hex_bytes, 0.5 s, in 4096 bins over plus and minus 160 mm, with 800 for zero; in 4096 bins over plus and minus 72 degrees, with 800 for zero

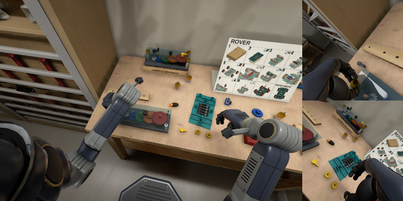R 291 540 240, 0 100 0, -5 0 100, 36, tips 15 21 124, 24 72 126, 6 72 125, -10 40 66, -21 39 59. L -167 600 375, 0 100 0, 84 1 -54, 17, tips 15 -31 124, 24 -63 125, 6 -63 125, -10 -43 56, -22 -42 51. Base. Head 12 55. Camera 684, 0 82 57, 100 0 0

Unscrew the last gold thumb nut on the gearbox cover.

800800800800800800A008008008008008008008008008008008008008008008007FD7FD8038007FE7F5C3D7E289E82981778081B7F978A81F800800800800800800800800800800800
